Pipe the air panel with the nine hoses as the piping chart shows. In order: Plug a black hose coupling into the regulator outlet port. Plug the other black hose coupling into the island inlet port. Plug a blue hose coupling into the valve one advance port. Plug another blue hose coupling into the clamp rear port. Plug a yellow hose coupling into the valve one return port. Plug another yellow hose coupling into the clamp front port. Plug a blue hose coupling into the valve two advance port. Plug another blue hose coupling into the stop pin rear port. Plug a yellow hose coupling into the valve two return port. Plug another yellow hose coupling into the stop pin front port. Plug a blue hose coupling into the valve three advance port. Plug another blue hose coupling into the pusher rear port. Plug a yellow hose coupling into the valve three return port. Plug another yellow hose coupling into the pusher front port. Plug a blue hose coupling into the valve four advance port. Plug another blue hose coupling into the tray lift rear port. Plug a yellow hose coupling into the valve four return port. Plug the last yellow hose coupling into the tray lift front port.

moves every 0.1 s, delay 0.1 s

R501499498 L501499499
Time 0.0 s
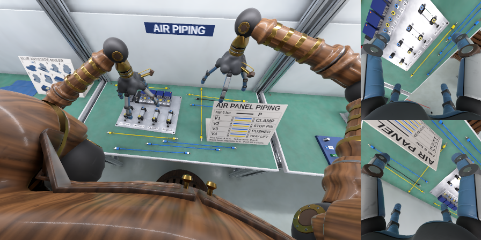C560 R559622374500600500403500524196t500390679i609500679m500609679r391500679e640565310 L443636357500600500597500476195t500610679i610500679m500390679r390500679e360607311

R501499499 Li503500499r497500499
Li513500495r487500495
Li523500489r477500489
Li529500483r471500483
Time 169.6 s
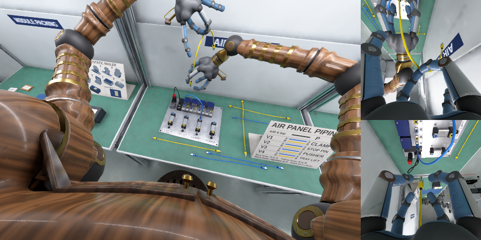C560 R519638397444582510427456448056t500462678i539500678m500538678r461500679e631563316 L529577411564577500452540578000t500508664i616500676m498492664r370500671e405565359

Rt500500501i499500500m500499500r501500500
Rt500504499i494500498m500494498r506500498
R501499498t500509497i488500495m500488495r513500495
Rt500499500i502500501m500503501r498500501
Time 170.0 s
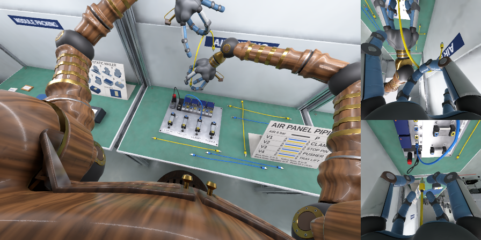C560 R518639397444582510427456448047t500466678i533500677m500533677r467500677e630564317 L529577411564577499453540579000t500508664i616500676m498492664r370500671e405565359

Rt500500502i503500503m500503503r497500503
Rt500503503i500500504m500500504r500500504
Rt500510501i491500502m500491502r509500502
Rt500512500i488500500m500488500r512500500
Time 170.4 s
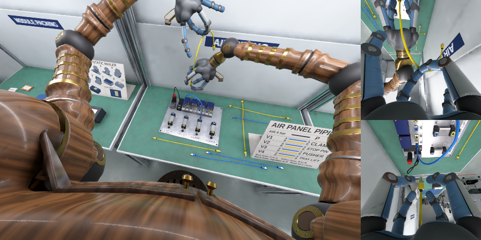C560 R518639397444582510427456448042t500470679i531500679m500531679r469500679e631564317 L529577411564577499453540579000t500508664i616500676m498492664r370500671e405565359

Rt500513500i487500500m500487500r513500500
Rt500507500i492500499m500492499r507500499
Rt500506497i490500495m500490495r511500495
Rt500503499i496500499m500496499r504500499
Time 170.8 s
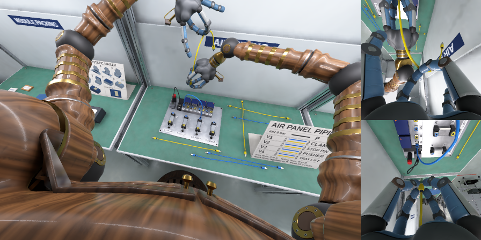C560 R518639397444582510427456448016t500483679i518500679m500518679r482500679e631564317 L529577411564577499453540579000t500508664i616500676m498492664r370500671e405565359

Rt500504498i496500498m500496498r504500498
Rt500510495i487500494m500488494r512500494
Rt500516490i478500486m500478486r522500486
Rt500517490i476500485m499476485r523500485
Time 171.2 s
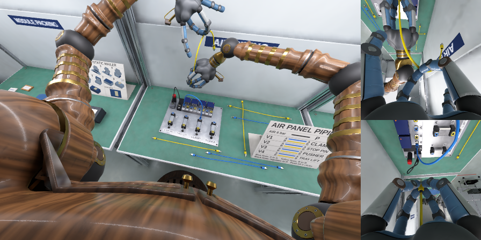C560 R518639397444582510427456448011t500485678i516500678m501516678r485500677e631564317 L529577411564577499453540579000t500508664i616500676m498492664r370500671e405565359

hold
Ri477499485m499478486
Rr521501487
hold
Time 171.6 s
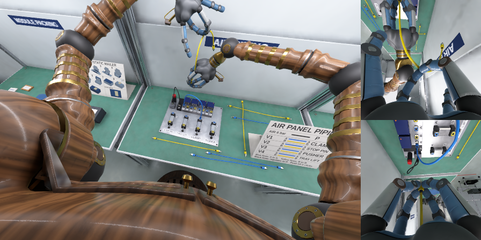C560 R518639397444582510427456448010t500486678i515500678m501515677r486499677e631564317 L529577411564577499453540579000t500508664i616500676m498492664r370500671e405565359

hold
hold
R500500499 L500500499
R500505500500502499500 L498507501501500499500
R501512502499504497500 L496515503503501498500
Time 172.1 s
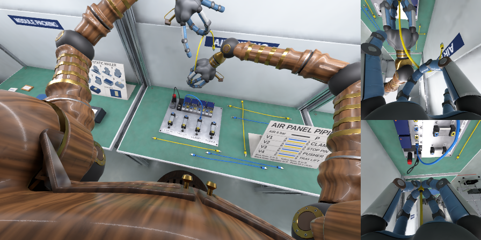C560 R518640397445583511426457449010t500486678i515500678m501515677r486499677e630564317 L529578411564577500453540579000t500508664i616500676m498492664r370500671e404566359

R500519504499506496500i477498485m498478487r521502487 L493524506504502498500
R499524506499507495500e486499510 L490531509505503497500e493527495
R500530507499509494500e483498512 L488537511506503496500e490533492
R500533507499510493500e480500513 L486541512507503496500e490537490
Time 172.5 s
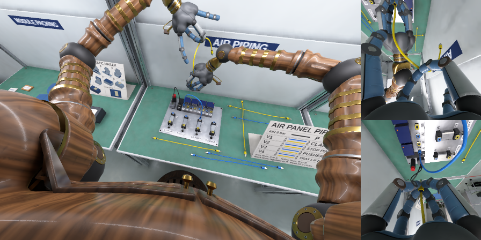C560 R518652400452587514418462458010t500486678i515500678m501515677r486500677e625563321 L525591416568574502458536584000t500508664i616500676m498492664r370500671e399578356

R500536506499510493500e478503514 L486544512507504496500e491539488
R500536506499510493500 L486545511507504495500e492539487
R499536504500509493500 L486545508507503495500e492539485
R499535501500508494500i477497485 L485544505507503496500e493539483
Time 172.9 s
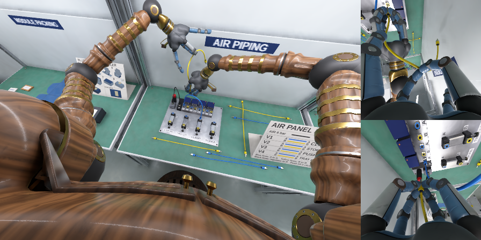C561 R518669404464591519409470471010t500486678i515500678m501515677r486500677e616564326 L519612421573568505466529589000t500508664i616500676m498492664r370500671e395595349

R499533497500506496500 L485541502507503496500e494537482
R499532494500505497500 L486539498506503496500e494534482
R499528492500503498500 L488535496505502497500e495530482
R499524491500501498500i476500485m499477485r522500486 L488531494505502498500e496527483
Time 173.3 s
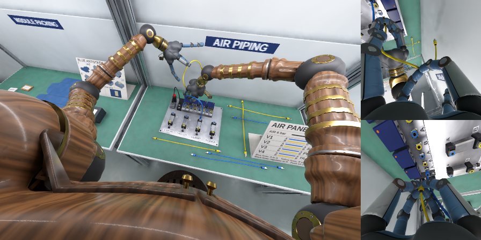C560 R517682403469593520406474478010t500486678i515500678m501515677r486500677e611567328 L513627422577564508471523593000t500508664i616500676m498492664r370500671e392607342

R499522491 L490527493504502498500e498523485
R498520491 L491523495503502498500e499519487
R499515494 L494518496503501499500e501514491
R500511496 L496514497502501499500e502511493
